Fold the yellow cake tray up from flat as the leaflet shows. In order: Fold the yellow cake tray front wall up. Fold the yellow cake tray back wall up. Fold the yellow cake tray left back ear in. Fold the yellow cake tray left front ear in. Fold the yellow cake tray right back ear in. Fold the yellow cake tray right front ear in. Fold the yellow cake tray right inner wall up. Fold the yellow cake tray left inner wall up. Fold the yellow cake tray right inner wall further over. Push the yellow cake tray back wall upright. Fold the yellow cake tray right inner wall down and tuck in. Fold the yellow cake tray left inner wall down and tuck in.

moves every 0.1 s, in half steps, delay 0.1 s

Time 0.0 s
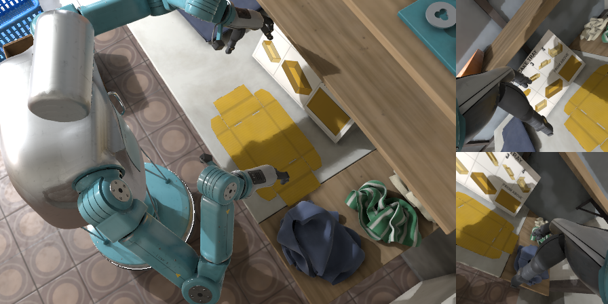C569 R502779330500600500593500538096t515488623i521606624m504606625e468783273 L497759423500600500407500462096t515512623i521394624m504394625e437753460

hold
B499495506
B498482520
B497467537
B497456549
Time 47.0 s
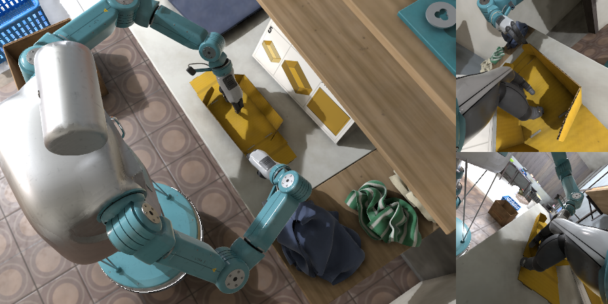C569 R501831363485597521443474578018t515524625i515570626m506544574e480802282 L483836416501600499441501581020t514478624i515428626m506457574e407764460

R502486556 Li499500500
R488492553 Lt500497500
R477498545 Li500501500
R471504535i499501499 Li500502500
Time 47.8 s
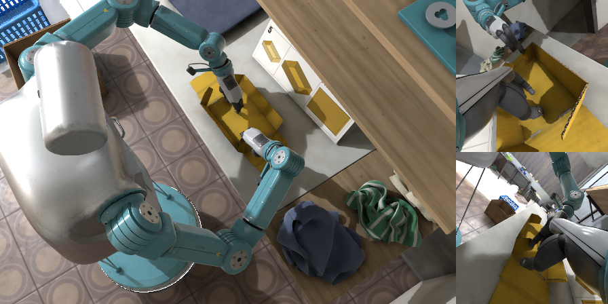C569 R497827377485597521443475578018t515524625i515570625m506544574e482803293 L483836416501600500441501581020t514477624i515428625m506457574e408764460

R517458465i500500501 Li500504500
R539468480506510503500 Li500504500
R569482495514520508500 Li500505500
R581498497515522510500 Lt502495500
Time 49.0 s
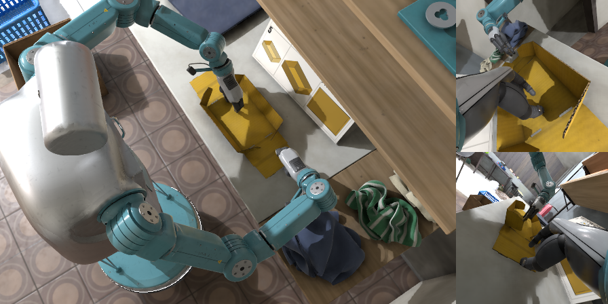C569 R521830365483593534459462583018t515524625i515570626m506544574e486799289 L483836417501600500441500581017t516476625i516432625m506457574e408763460

hold
Li500501500
Lt500495499i499501500
R503502501 Li499500500
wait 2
Lt501496499i500499500
hold
R501504502
R501514502
R500526500 Li500498501
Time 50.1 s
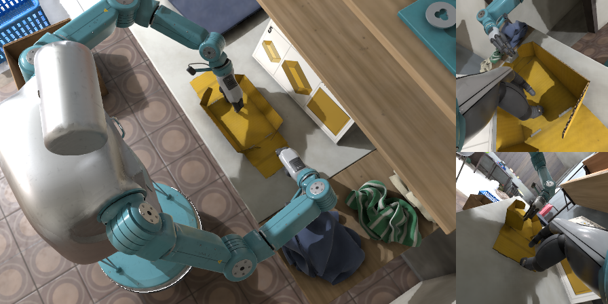C569 R521830365484593534459463583018t515524625i515570626m506544574e486799289 L483836417501600500441500581017t515476624i515432625m506457574e408763460

R498524501
R496518505
R494510510
R490510515 Lt500499501i499496501
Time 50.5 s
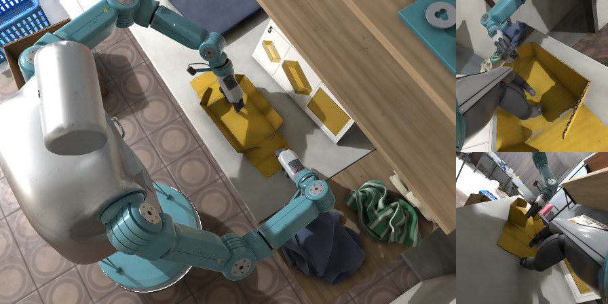C569 R521834365484593534459462583017t515525624i515570626m506544574e485800290 L483836417501600500441501581014t516474624i515432625m506457574e408764460

R489508518t500498500 Lt500500501
R488508519 Li499495501
R490508515t500498500 Lt500502501
R494506510
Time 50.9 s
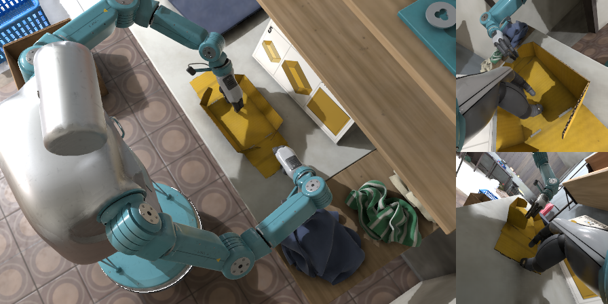C569 R519834368484593533459463584020t515522624i515570626m506544574e484801290 L483836417501600500441501581013t515473624i515432625m506457574e408764460

R494496510495500498500t501503500 Lt500503501i500494501
R492484514485500495500t501505500 Lt500504500
R489474518478500490500t502507500 Lt500505500
R486474520472500486500t502509499 Li499493501
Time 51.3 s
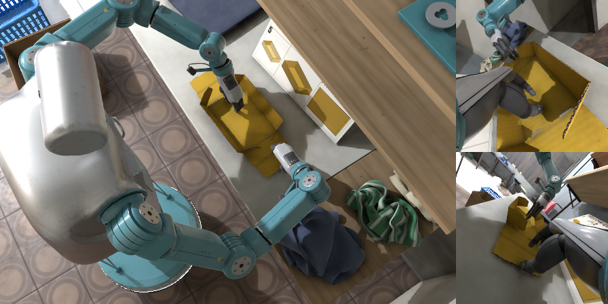C569 R518832369487595528458469586025t514517625i515570626m506544574e485800291 L483836417501600500441500581014t516473624i515432625m506457574e408763460

R485478522467500487500t503512499 Lt499505501
R483484526467500487500t504513499 Lt499505501i499492501
R482490529467500487500t504514498 Lt499506501
R486494524472500486500t505514498 Li499491501
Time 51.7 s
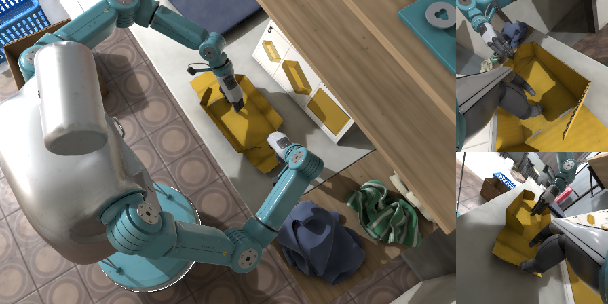C569 R516828372498600505456494590024t513518625i515570626m506544574e489796294 L483836417501600500441501581014t516474624i515432625m506457574e408764460

R504496495495500498500t505515498 Lt499507501
R525502463520500511500t505515497 Li499491501
R532516452532500516500 Lt499508501i499491501
R527522459534500515500t499497501 Lt499508501
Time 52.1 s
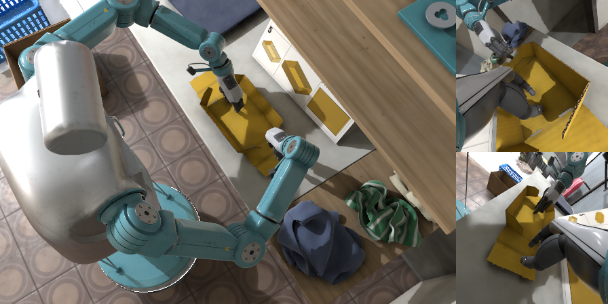C569 R517827371500600500456500590012t517530623i515570626m506544574e491794295 L483836417501600500441501581015t515474624i515431625m506457574e408764460

R517526477531502514500t498492502 Lt499508501i499491501
R510526490528502512500t497491502 Lt499508501
R506526494525500511500
R504524495523500512500 Lt499508501
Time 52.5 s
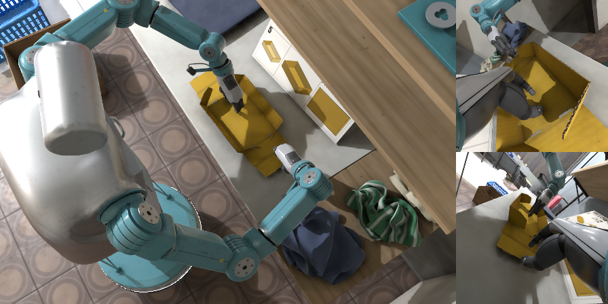C569 R520831365489597523458474587016t516526624i515570626m506544574e487798289 L483836416501600500441501581017t515475624i515430625m506457574e408764460

R502516496514500508500 Lt499508501
Lt499508501
hold
hold
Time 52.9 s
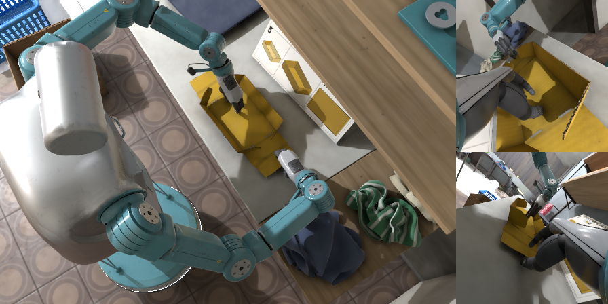C569 R520834365483593534460463584017t515525624i515570626m506544574e485800289 L483836416501600500441501581018t515476624i515429625m506457574e408764460

R493504511
R484504521t500498500 Li499493501
R486500520
R492496514 Li499494501
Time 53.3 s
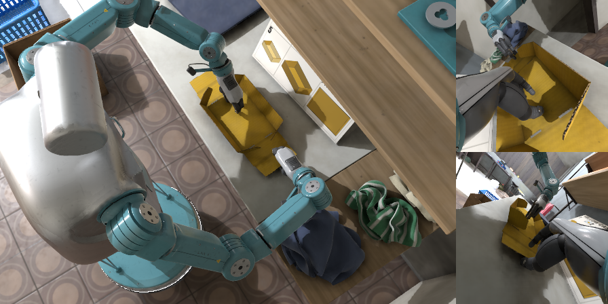C569 R518834367484593533460463584018t515524624i515570626m506544574e484800289 L483836416501600500441501581019t515477624i515429625m506457574e408764460

R492494518t501499500
R489496525t501500500
R484496528
R483490526t501501500
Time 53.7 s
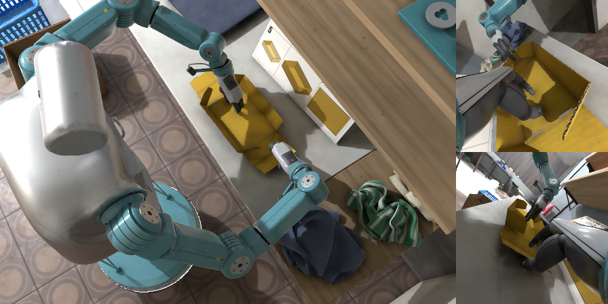C569 R516833371484593533460463584020t515522624i515570626m506544574e484801291 L483836416501600500441501581019t515477624i515429625m506457574e408764460

R483474523 Lt500507502
R483456526t500502500 Li499495501
R479450532
R474452540t500503500 Lt500506501
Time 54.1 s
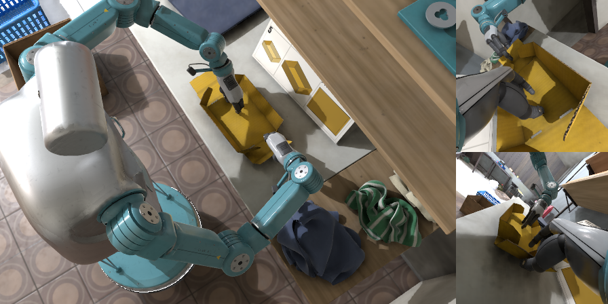C569 R512826377484593533460463584021t515521625i515570626m506544574e484801292 L483836416501600500441500581021t515477625i515427626m506457574e408763460

R470462549t500504500 Li500498501
R466472554 Li500499500
R463486556 Li499500500
R464500557t500504499 Lt500505500i499500500
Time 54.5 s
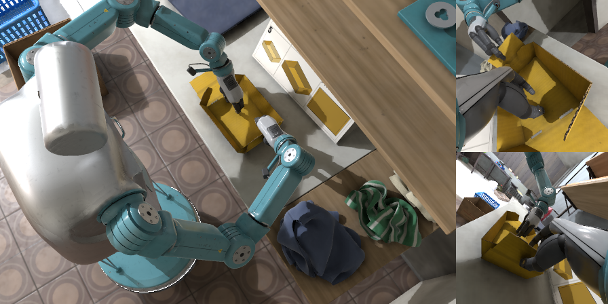C569 R506819385484593533460463584020t515522625i515570626m506544574e484801297 L483836416501600500441500581021t515477625i515427626m506457574e408763460

R469512550t500505499 Li500501500
R478516538t501506499 Li500501500
R498488508 Lt500504500i500502500
R518454478
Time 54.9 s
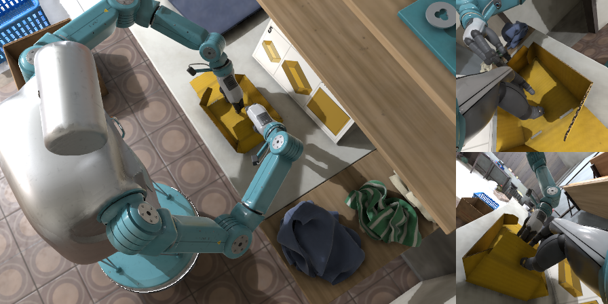C569 R499820395483593533460463584017t515525624i515570626m506544574e482803303 L483836416501600500441501581021t515478625i514427626m506457574e408764460

R527430462t500502499 Lt500503500i501503499
R524426461t500501500
R508454486493492495500t500498500 Li501504499
R489488513486482492500t500497501 Lt500502501
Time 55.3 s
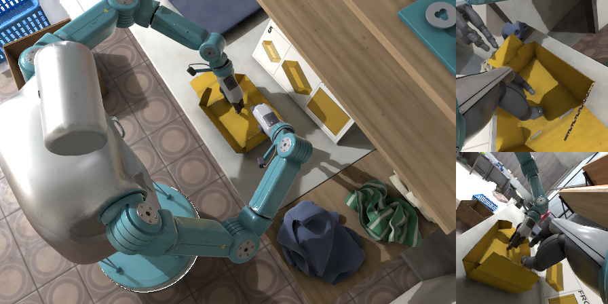C569 R503806388484593533459463584015t516527624i515570626m506544574e487798300 L483836416501600500441501581021t515478624i515428625m506457574e408764460

R478510531480478489500
R478520533477480488500 Lt500501501i501505500
R480542530473486485500t500499500 Li500504500
R483568526471492482500 L495514503
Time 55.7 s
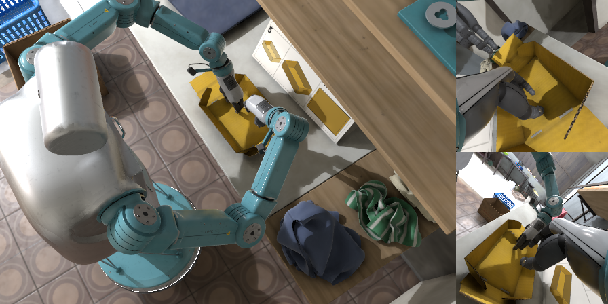C569 R499808393489598516444480581018t515524625i515570626m506544574e491793309 L483836416501600500441500581019t515477625i515430625m506457574e408763460

R487586521477498483500 L493490504
R493592516483500487500 L494458506t500501500e492470514
R494584506 L497422506496498498500t500499500i500500499e487454521
R497566499 L490414515495498496500t500498499i500498500e471456526
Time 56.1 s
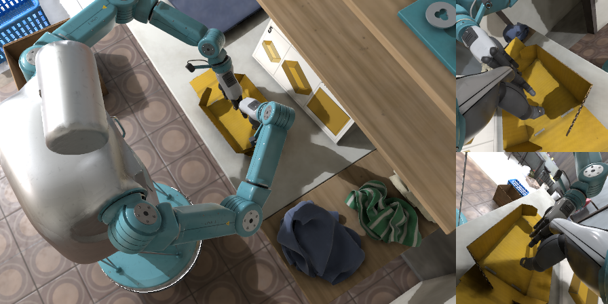C569 R497827397500600500441500581018t515524624i515570626m506544574e489794315 L482830417500600500441500581019t515478625i515432625m506457574e407761461

R500548500 L474440535487494489500e440486536
R501532502500500500500 L459474558478488482500e406518542
R498526501 L451496572473486481500e394534537
R498520501 L450500574473486481500
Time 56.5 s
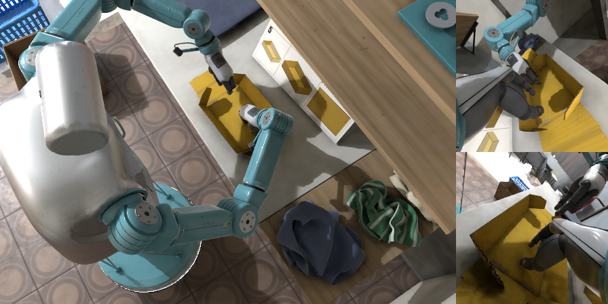C569 R497836397500600500441500581018t515524624i515569626m506544574e487797314 L476819426511599489437515576018t515477624i515431625m506457574e394757468

R501520497 L450506574476486482500
L451514576478488482500
Ri500502500 L453532575487492489500
Ri499502500 L457546566494496494500
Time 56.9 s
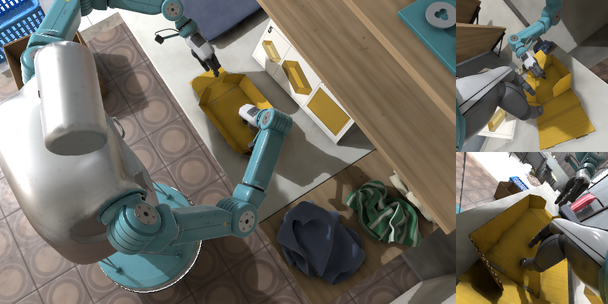C569 R497836397500600501441500581018t515523624i516568625m506544574e486797315 L467819439524594476434534567018t515477624i515431625m506457574e373765472

Rt499501500i499503500 L473550541
Rt499501500 L488548519e500514496
L498530504
hold
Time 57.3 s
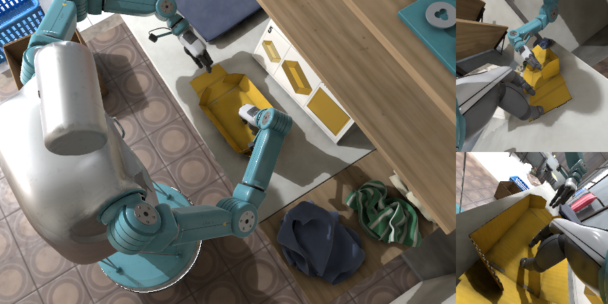C569 R497836397500600500441500581018t515523624i515569625m506544574e486797315 L460830448528593474434538565018t515477624i515431625m506457574e367770470

Rt499501500
hold
Ri499503500
Ri499503501
L504502502
Rt500503500i500499500
Rt501507499i501495499m500500498
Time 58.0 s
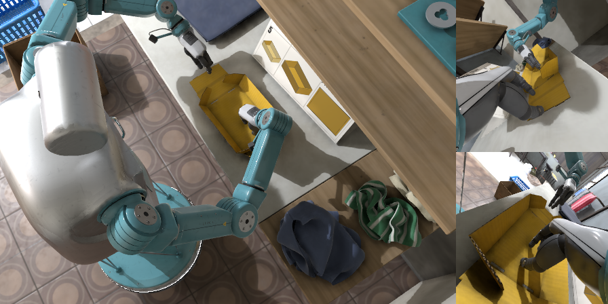C569 R497836397500600500441500581018t515523624i515569625m506544574e486797315 L460830448527593474434538565018t515477624i515431625m506457574e368770470

Rt501509498i501493498m500500497
Rt500508499m500500497
Ri500497500m500500497
Rt499498501i499506502m500500502 L501508502
